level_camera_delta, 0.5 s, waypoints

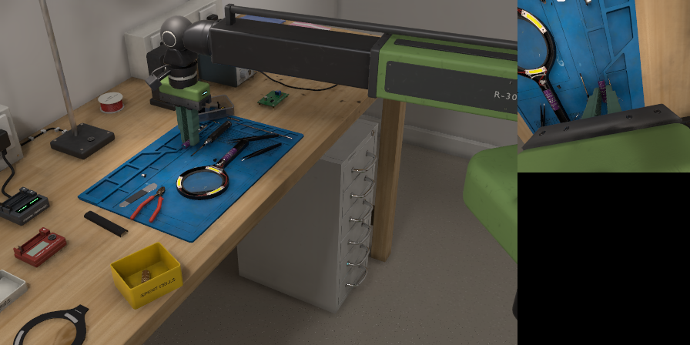R -190 726 1244, 0 100 0, -85 0 53, 13. Camera 748, -2 55 83, 100 4 0

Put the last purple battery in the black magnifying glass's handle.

R500463500500500500496
